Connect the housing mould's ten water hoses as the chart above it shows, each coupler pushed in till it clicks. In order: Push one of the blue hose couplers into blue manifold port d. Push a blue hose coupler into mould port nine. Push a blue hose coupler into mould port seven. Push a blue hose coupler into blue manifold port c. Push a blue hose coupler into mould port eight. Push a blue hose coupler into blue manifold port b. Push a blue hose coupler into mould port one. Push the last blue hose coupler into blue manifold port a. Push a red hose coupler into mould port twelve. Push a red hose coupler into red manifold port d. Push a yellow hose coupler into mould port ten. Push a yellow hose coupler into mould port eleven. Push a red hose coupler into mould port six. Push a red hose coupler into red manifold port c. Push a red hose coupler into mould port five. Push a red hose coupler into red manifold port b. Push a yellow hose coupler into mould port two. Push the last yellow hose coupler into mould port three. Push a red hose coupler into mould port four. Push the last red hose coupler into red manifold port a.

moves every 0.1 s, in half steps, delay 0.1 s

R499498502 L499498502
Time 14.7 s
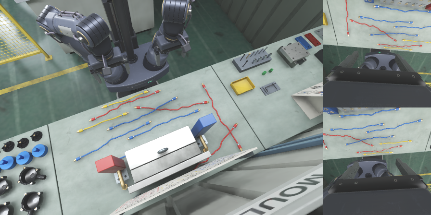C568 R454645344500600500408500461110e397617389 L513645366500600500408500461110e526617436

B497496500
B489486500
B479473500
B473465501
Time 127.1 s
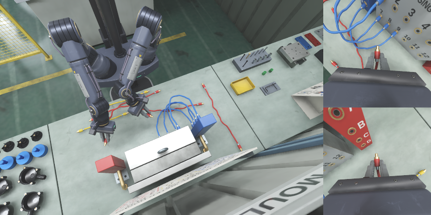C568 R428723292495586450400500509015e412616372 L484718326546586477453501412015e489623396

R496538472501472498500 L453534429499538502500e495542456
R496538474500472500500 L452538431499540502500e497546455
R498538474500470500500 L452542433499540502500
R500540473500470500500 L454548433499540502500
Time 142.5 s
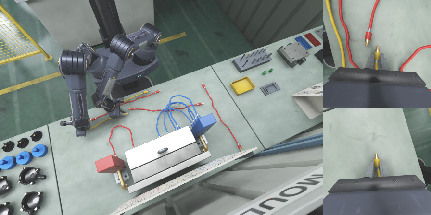C568 R378753315461592501487493599015e417632352 L443753342539592499513494401015e459644383

hold
R501492503 L499494502
R503484503 L497484501
R508466502500498500500e490478520 L496464501
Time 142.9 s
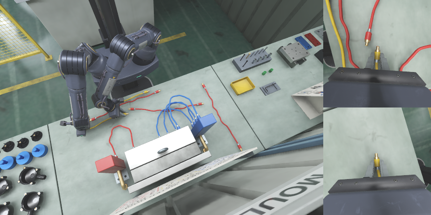C568 R378753315461592501487493599015e417632352 L443753342540592499513494401015e459644383

R515450500500496500500e488468532 L496448501498502499500
R521442498500490500500e492464539 L498438499500508500500
R529444494498482499500e496464541 L505436497499514502500
R537450488498472499500e496470539 L516440495501520503500
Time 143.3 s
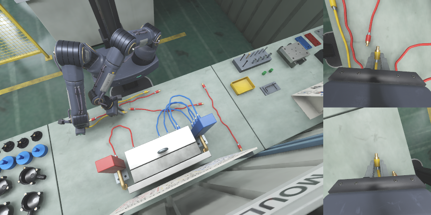C568 R381743315461592499481493598015e415626358 L443742342540592498509494401015e461639386

R545460483498466499500e498476533 L526450491500524500500
R548470479500462500500e498482527 L533462489500526500500
R551474478498460499500e497486522 L538468487502528501500
R553476479498460499500e498488520 L545476485502528501500
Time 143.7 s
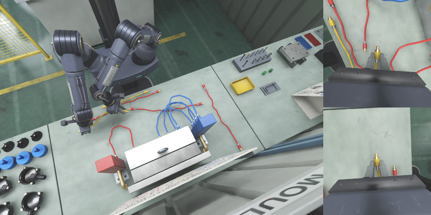C568 R390735311463592489458494590015e415620366 L448733340538592491492494401015e468632390

R557478480498460499500e497488516 L547480483502528501500
R557482480498462499500 L546486481500528500500
R557484480498460499500 L547490477501530498500
R557486480499460497500 L548496475501530498500e545498497
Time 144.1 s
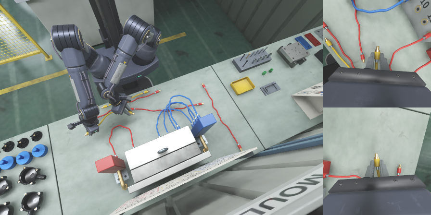C568 R401732306468592477434495575015e414618369 L458729335536592484471495404015e477628392

R557486480499460497500 L546498474502528501500
R557488480499462497500 L544502474502528501500
R559490479499460497500 L541504471500530500500
R559494479499460497500 L539508470501528498500
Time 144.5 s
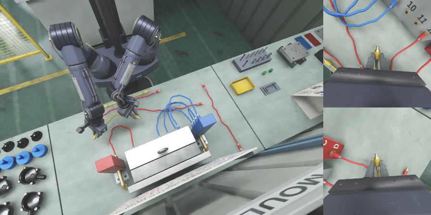C568 R413729301477592469415496552015e413617370 L467730329532592479452497412015e486628391

R558494480498460499500 L537510468501528498500
R560496481498460499500 L536510465501528498500
R563498480499458497500 L534510465500530500500
R560500481501460498500 L530512463500530500500
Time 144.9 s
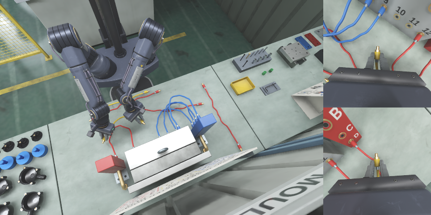C568 R426729297487592463403497526015e412618369 L475732322528592473435498424015e492629390

R560502481501460498500 L531514461500528500500
R560506483499460497500 L527514460501528498500
R560510481499458497500 L527516460501528498500
R560514483501458498500 L523518459501530498500
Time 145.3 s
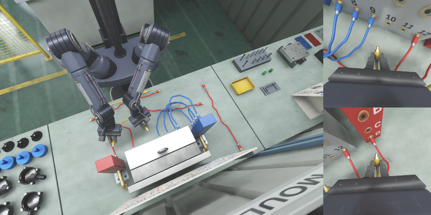C568 R438730292500592461400499496015e410620364 L481735313523592469421499439015e498633387

R555518486501462498500 L521516460500528500500
R548520488499464497500 L518516464500526500500
R539520489499470497500 L514512469498522499500
R527516494501478498500 L508508480498516499500
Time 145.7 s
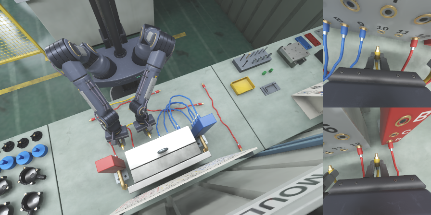C568 R449734289511592462405499470015e409625357 L485739305517592465411499455015e504639383

R517512499501486498500 L506504487501510498500
L504502495
R501500503500498500500 L500500500500502500500
R499498502500498500500
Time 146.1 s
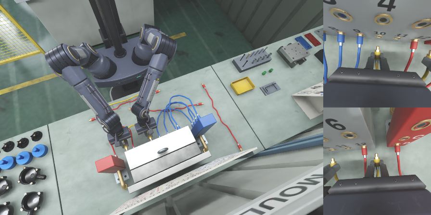C568 R452736288515592464408500462015e408628353 L486740302515592465408500461015e505642382

hold
hold
hold
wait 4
L504498493
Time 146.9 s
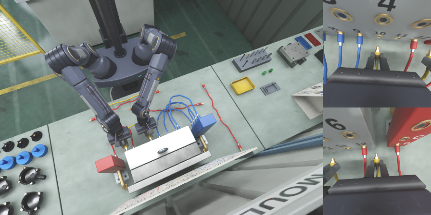C568 R452736288515592464408500461015e407628353 L486740302515592464408500461015e506642382

L508498481
L512498474
L513496471e510526486
L513498473
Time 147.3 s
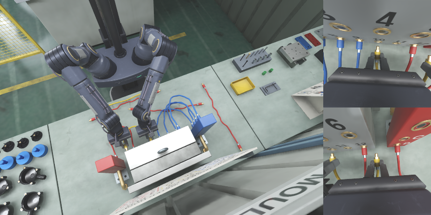C568 R452736288515592464408500461015e407628353 L488740298515592464408500461015e506644380

L512498476
L508498481
L511496478
L511496478
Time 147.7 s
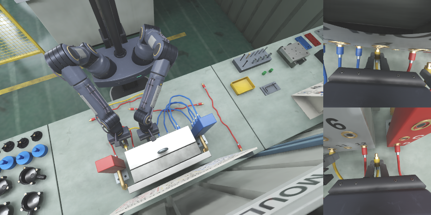C568 R452736288515592464408500461015e407628353 L489740294515593465408500461015e507648378

L511498478
L510498482
hold
hold
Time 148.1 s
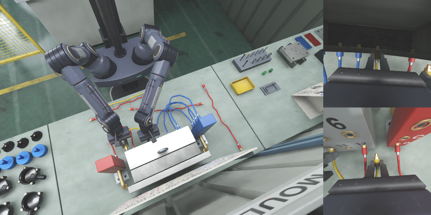C568 R452736288516592464408500461015e408628353 L490740293514593466408500461015e507650377

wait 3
L503496497
L498496506
L498496508
hold
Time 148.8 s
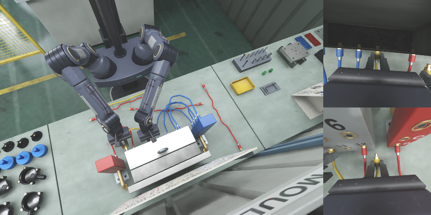C568 R452737288515592464408500461015e408628353 L490740293515593465408500461015e507649378

R501496504
hold
hold
hold
hold
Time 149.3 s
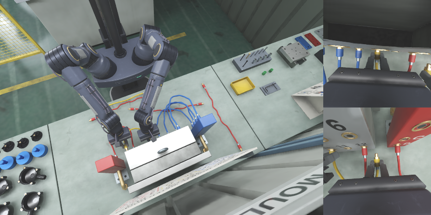C568 R452736288515592464408500461015e408628353 L490740293515592464408500461015e507648378

hold
R499498502
hold
hold
hold
L498496508500500500511
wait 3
L501494504
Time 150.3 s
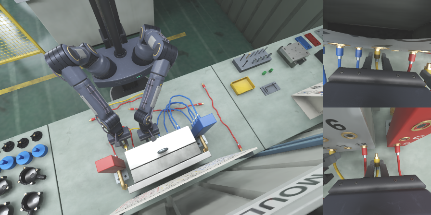C568 R452736288515592464408500461015e408628353 L489740294515592464408500461026e507648378

L500488506
R501490503 L502476513498500499500
R506478506 L509464524
R518466510 L525452533496500499500
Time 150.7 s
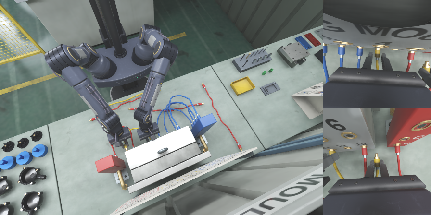C568 R452736288515592464408500461015e407628353 L489738295515592464408500461026e507646380

R535462517 L543446543494500498500
R551474524 L556454549491500495500
R568498531 L560470550491500495500e534458552
R570522532 L555490546491500495500e531472543
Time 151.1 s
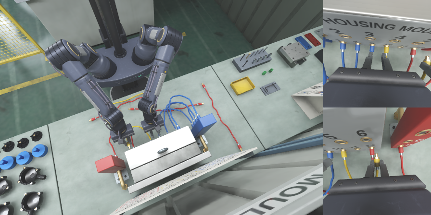C568 R459730291516592464408500461015e410625357 L497728303517590460408500461026e512635390

R563540526 L547508538492500498500e520482529
R546546521500500500500 L533516529494500498500e509490518
R529538515 L519514520496500499500
R514522509 L507508511
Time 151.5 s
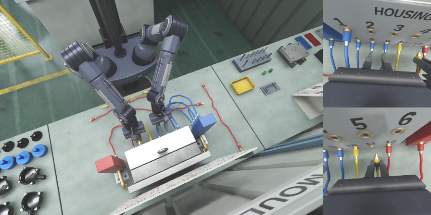C568 R471737296515592464408500461015e422629357 L507729311519587455408500461026e517630397

hold
L499502502
hold
hold
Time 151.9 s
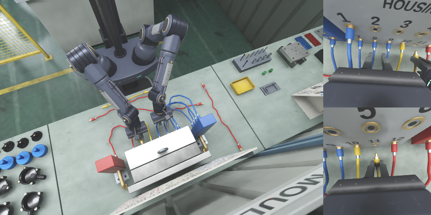C568 R473740297515592464408500461015e424631357 L508730312519587454408500461026e517630397

hold
hold
L497498501
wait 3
R504498493
R508498481
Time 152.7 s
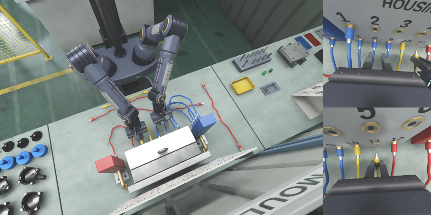C568 R473740297515592464408500461015e424631357 L508730312519587454408500461026e517630397

R510498474
R513498473
R512498474
R509498478
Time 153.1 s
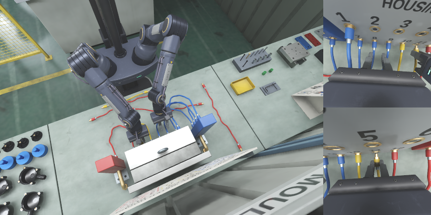C568 R476740291515592464408500461015e425634354 L508730312519587454408500461026e517630397

R510498482
R509496478
R509498478
R510498476
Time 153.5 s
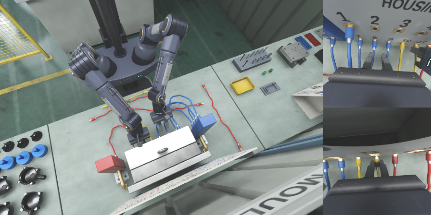C568 R477740289514593466408500461015e425637352 L508730312519587454408500461026e517630397

hold
hold
R502496494
R498496506
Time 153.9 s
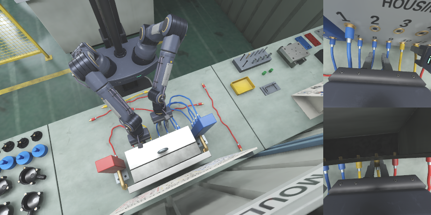C568 R477740288514593466408500461015e425638351 L508730312519587454408500461026e517630397

R498496508
hold
hold
hold
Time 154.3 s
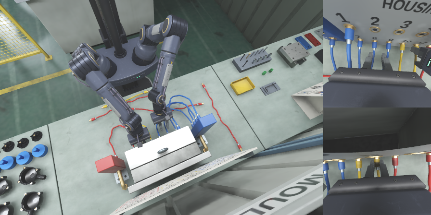C568 R477740288515592464408500461015e425636352 L508730311519587454408500461026e517630397

R498496506500500500511
hold
hold
hold
hold
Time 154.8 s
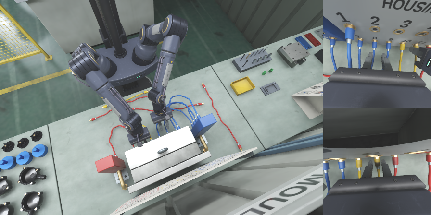C568 R477740289515592464408500461026e425636352 L508730312519587454408500461026e517630397

hold
R497498501
R496492505
R495484509500502500500 L499498504498500499503
R493476517500506500500 L496492513
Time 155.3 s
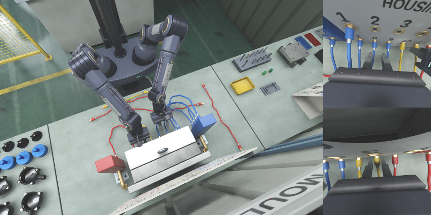C568 R477740289515592464408500461026e425636353 L508730312519587454408500461026e517630397

R492472525498510499500 L492486525500500500507
R490468532498518499500 L490478539
R487468536498528499500 L488470553
R486470540498534499500 L490464566499500502500
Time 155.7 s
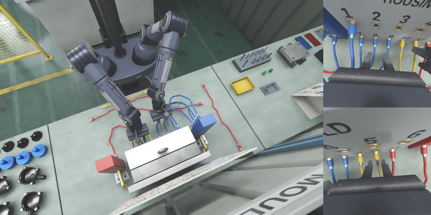C568 R475734293513592463405500468026e425630358 L507728316519587454408500461033e516627401

R485478541497536501500 L491462575
R485482541497538501500 L497462577499500502500
R484484543497540501500 L500462580499500502503
R484484545498538499500e522486544 L509464578499500502500
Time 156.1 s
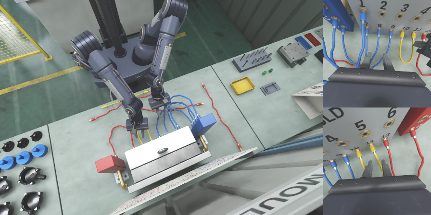C568 R472730301503591459400500494026e430625369 L506720330518586453408498462033e516618414

R484488545497536501500e519490539 L516468576499500502500
R482490545497538501500 L524470577
R484492545497538501500 L531474575499500502500
R484494545497538501500 L539478571
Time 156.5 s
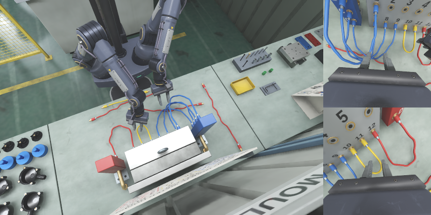C568 R469727310491591459402500521026e434623378 L509713347517586452408497462036e517613432

R484498545497538501500 L546482567
R484502545497538501500 L556488563499498502500
R483502547497538501500 L559494558499494502500
R483504547497538501500 L566502552499488502500
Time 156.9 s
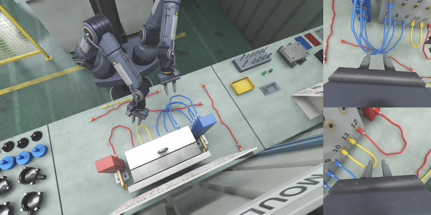C568 R466727320479590461412500547026e439622386 L519710361516586452408495461036e516610450

R482508545497538501500 L570508545499482502500
R483510543499538502500 L573516535499476502500
R484512545499538502500 L575522528500470500500
R484514545499538502500 L576530519500466500500
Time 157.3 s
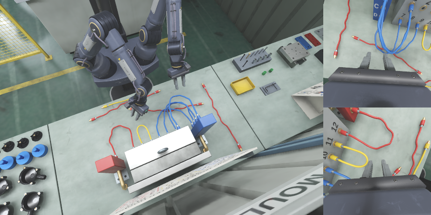C568 R463728329468589467428500569026e443624392 L533711370520586453413493451036e515610457

R484516543499538502500 L572534510499464502500
R485520541499540502500 L571542501499462502500
R486522540499538502500 L565546493498462499500
R486524540499538502500 L561552485498460499500
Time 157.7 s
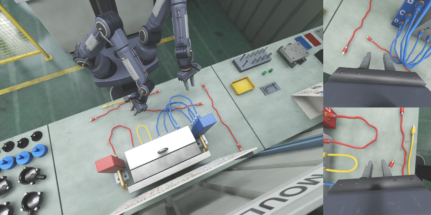C568 R460732338459588477450500587026e448626396 L549719372530586459429492430036e519612448

R484524539499538502500 L555554479497462501500
R486528540499538502500 L550558474497462501500e534536410
R487528536499538502500 L543560469498462499500e534542412
R488526532499534502500 L534554471498466499500
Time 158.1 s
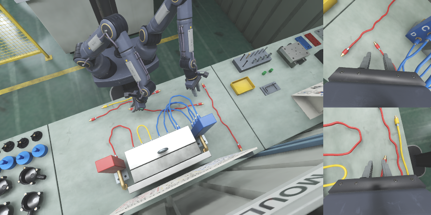C568 R458737346453587488476500597026e452630397 L561731368539586468450490414036e526617431

R490522526499528502500 L525546472498470499500
R492514519500520500500 L515530479498480499500
R494510513500514500500 L509520486498486499500
L502508494
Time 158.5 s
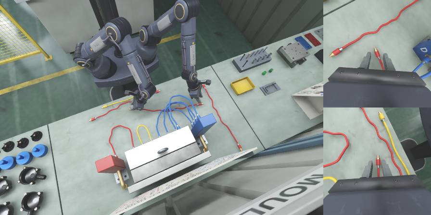C568 R456742351450587498496500600026e455633396 L568741362545586476470490405036e530625417

R497500503
hold
hold
R497500501
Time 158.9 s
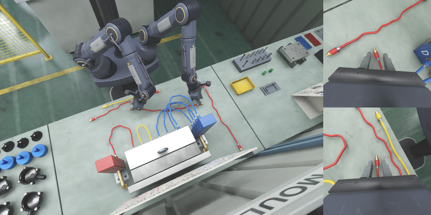C568 R456743352450587499499500600026e455634396 L568743362546586477472489405036e530626416

hold
hold
R496500501
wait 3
R498514499 L498512499500502500500
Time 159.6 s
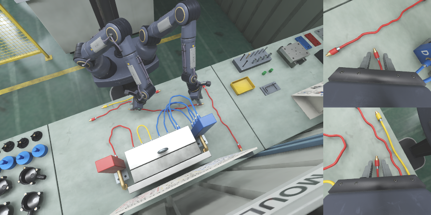C568 R455743352450587499499500600026e455634396 L568743362546586477472489405036e530626416

R499528497500502500500 L499526496
R499540497 L499538496502502501500
R499542497 L499540496500502500500
R498536499 L497534497500502500500
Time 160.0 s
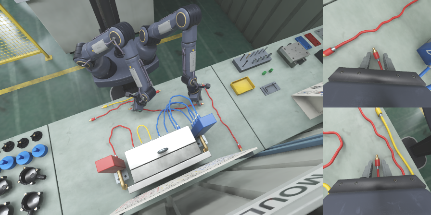C568 R455749351450586500500500600026e458637394 L568749361545586477471490405036e532629412

R497524501 L496524499
R497510501
L497502501
hold
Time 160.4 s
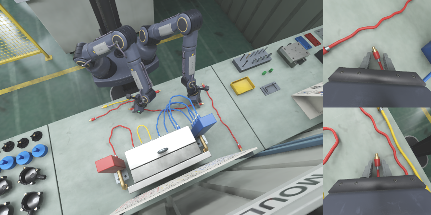C568 R455753351450586500500500600026e460641393 L568753360545586476470490405036e534632409

R497502501500500500474 L497502501500500500464
hold
hold
hold
hold
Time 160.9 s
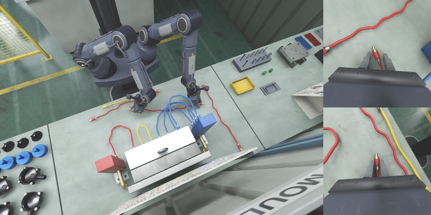C568 R456753351450586500499500600016e460641393 L568753360545586476470490405036e534632409

hold
hold
hold
hold
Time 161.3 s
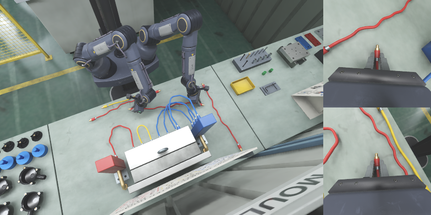C568 R456753351450586500499500600015e460641393 L568753360545586477470490405015e534632409

hold
R500496500 L498494499
R502488501 L495488503
R505474504500496500500 L488476513
R506460506500490500500 L478466525503496499500
R510450507500482500500 L466460542503492499500
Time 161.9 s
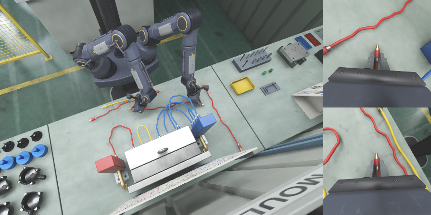C568 R456751351450586499499500600015e460639394 L567751361545586476470490405015e533631410

R512446508500476500500 L457458558504490499500
R510446509500470500500 L456456574506488500500
R506446508501464498500 L456452583509486499500
R498448506501462498500 L459448590509484499500
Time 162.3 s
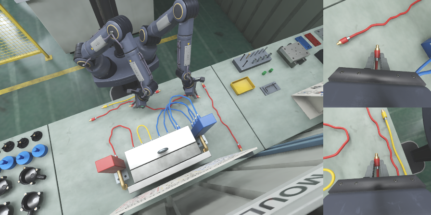C568 R459740353450586491482500598015e455632400 L560742372547586482476493403015e528622419

R493450502500464500500 L465444585507484498500
R487452494500464500500 L468442570506490500500
R482452484500464500500 L462440549506496500500
R477454472500466500500e451464497 L453446510504504499500
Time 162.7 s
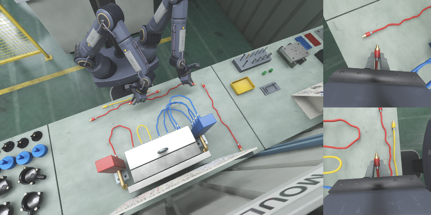C568 R458730353455587478456500590015e446624406 L553731389550586491486498401015e521614436

R476458461500468500500e451466489 L442450478503512499500
R475462452500468500500 L432458448502518501500
R475466446500468500500 L427462431502522501500
R474468442500468500500 L421468425500524500500
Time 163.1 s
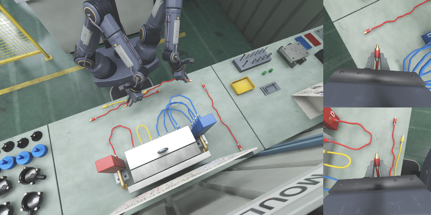C568 R454721345461587468436499577015e436617405 L542721386549586489479500402015e517611443

R472472441498468499500 L419470425499524502500
R472476441498468499500 L418474426499524502500
R473480439500468500500 L417478424500526500500
R471484437500468500500 L415482423498526499500
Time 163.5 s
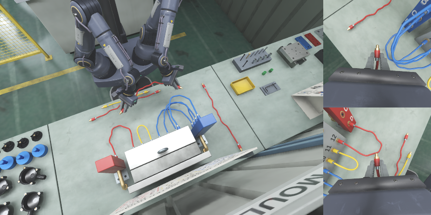C568 R448715333470587460420500559015e427612400 L526715370546587482462500407015e515611436

R471488437500468500500 L416486421500524500500
R471494439500468500500 L417488424499524502500
R471498437501466498500 L417492422499526502500
R471502437499468497500 L418494420497526501500
